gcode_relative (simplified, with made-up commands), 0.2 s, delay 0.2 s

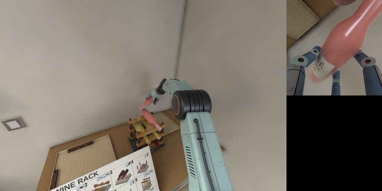R 739 -263 321, 71 -1 -70, 65 41 65, 69, tips 0 -41 154, 33 26 154, -35 27 153. Base. Camera 51 168 743, 80 -41 -44, -45 -89 0

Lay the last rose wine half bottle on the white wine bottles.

G91 G1 X-13.8 Y20.8 Z9.8 A-6.0 B4.5 C8.2 S54.1
